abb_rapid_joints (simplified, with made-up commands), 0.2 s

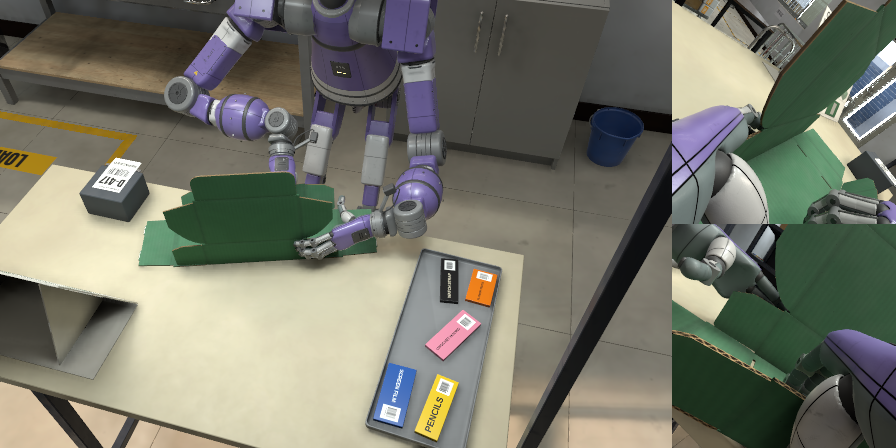R joints 69 39 -80 129 -10 -73 73, 455 -18 823, 37 12 -92, 88 27 39, 53, tips 15 6 125, 21 74 125, 4 75 125, -13 72 122. L joints 48 15 -1 84 88 -79 13, 506 70 871, -38 -90 -23, -93 37 10, 96, tips 15 36 106, 21 -131 107, 3 -130 108, -14 -128 106. Torso joints 390. Base. Camera 1414 398 1916, -64 -20 -74, -28 96 -2
T_ROB_R: MoveAbsJ [69.4,39.3,-79.6,128.9,-9.8,-72.8,73.2], v10, fine, tool0;
T_ROB_R: g_MoveTo 53.4;
T_ROB_R: Set_thumb [15.1,6.0,125.3];
T_ROB_R: Set_index [20.7,73.6,124.7];
T_ROB_R: Set_middle [4.1,75.0,124.8];
T_ROB_R: Set_ring [-12.5,71.9,121.9];
T_ROB_L: MoveAbsJ [47.9,15.5,-1.0,84.1,88.3,-79.4,12.6], v10, fine, tool0;
T_ROB_L: g_MoveTo 96.0;
T_ROB_L: Set_thumb [15.4,36.2,106.2];
T_ROB_L: Set_index [21.3,-130.6,106.6];
T_ROB_L: Set_middle [3.3,-129.7,108.2];
T_ROB_L: Set_ring [-13.6,-127.9,106.4];
Set_torso [389.7];
Set_base [0.0,0.0,0.0];

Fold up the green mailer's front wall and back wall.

T_ROB_R: MoveAbsJ [64.2,40.7,-81.0,128.9,-24.6,-69.2,77.9], v150, fine, tool0;
T_ROB_R: g_MoveTo 47.9;
T_ROB_R: Set_thumb [15.3,8.6,125.3];
T_ROB_R: Set_index [20.7,71.3,124.7];
T_ROB_R: Set_middle [4.1,72.7,124.7];
T_ROB_R: Set_ring [-12.5,69.6,121.9];
T_ROB_L: MoveAbsJ [48.0,15.5,-1.0,84.0,88.3,-79.5,12.8], v10, fine, tool0;
T_ROB_L: Set_thumb [15.4,36.1,106.3];
T_ROB_L: Set_index [21.1,-129.0,107.2];
T_ROB_L: Set_middle [3.0,-129.9,108.4];
T_ROB_L: Set_ring [-12.6,-130.4,104.4];
Set_base [0.1,0.0,0.0];
